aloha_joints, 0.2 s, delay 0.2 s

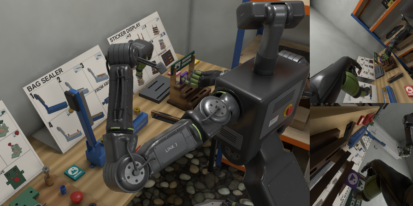R joints -3 51 -24 135 40 -12 -85, 428 -118 155, 99 17 -2, -17 99 0, 41, tips 15 8 124, 15 85 126, 6 43 74, -10 40 65, -21 39 58. L joints 117 94 -67 125 135 -68 -22, 297 251 409, 36 -30 -88, -37 82 -43, 39, tips 15 -10 125, 15 -84 126, 6 -44 74, -10 -40 66, -22 -39 60. Torso joints 381. Base. Camera -406 836 946, 60 -53 -60, -67 -75 0
[2.040, 1.647, -1.167, 2.186, 2.353, -1.184, -0.383, 0.41, 0.015, -0.010, 0.125, 0.015, -0.084, 0.126, 0.006, -0.044, 0.074, -0.010, -0.040, 0.066, -0.022, -0.039, 0.060, -0.048, 0.884, -0.413, 2.350, 0.705, -0.207, -1.483, 0.42, 0.015, 0.008, 0.124, 0.015, 0.085, 0.126, 0.006, 0.043, 0.074, -0.010, 0.040, 0.065, -0.021, 0.039, 0.058, 0.381, 0.000, 0.000, 0.000]

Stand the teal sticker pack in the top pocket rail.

[2.040, 1.368, -1.167, 1.723, 2.299, -1.501, -0.642, 0.42, 0.015, -0.009, 0.125, 0.015, -0.085, 0.126, 0.006, -0.044, 0.074, -0.010, -0.040, 0.066, -0.021, -0.039, 0.060, 0.010, 0.865, -0.155, 2.447, 0.861, -0.465, -1.278, 0.42, 0.015, 0.009, 0.124, 0.015, 0.085, 0.125, 0.006, 0.043, 0.074, -0.010, 0.040, 0.066, -0.021, 0.039, 0.060, 0.381, 0.000, 0.000, 0.000]
